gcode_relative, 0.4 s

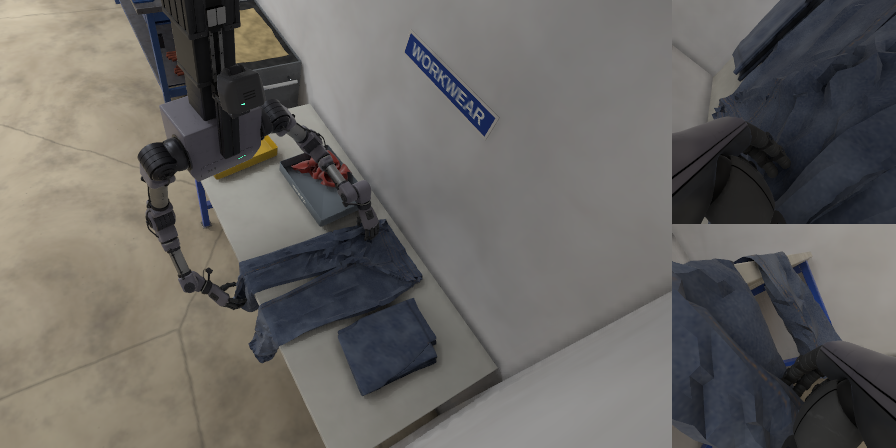R 296 -101 642, 16 87 -47, 98 -18 0, 73, tips 15 2 125, 24 90 125, 5 91 125, -15 91 122, -37 89 109. L 423 486 824, -4 10 -99, -98 18 6, 67, tips 15 -6 125, 24 -87 126, 5 -88 125, -14 -88 122, -37 -88 109. Base. Camera 1030 -493 2415, -36 46 -81, 62 77 16

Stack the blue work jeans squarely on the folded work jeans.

T1 G91 G1 X0.2 Y1.4 Z-0.6
T2 G91 G1 X0.1 Y-0.1 Z-1.3 A0.0 B0.0 C0.0 S66.8
